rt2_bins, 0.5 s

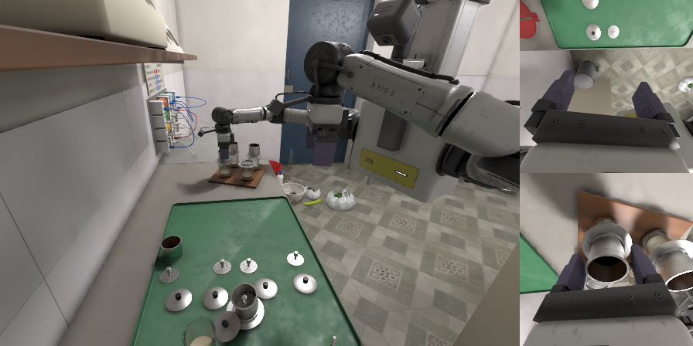R 461 -551 930, 0 0 -100, -33 -94 0, 71. L 475 71 1153, 0 0 -100, -52 -86 0, 94. Base. Camera 825 437 1329, -44 -79 -43, -88 48 2

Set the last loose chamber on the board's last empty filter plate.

0 129 128 157 128 128 128 62 128 128 128 128 128 128 0 128 128 128
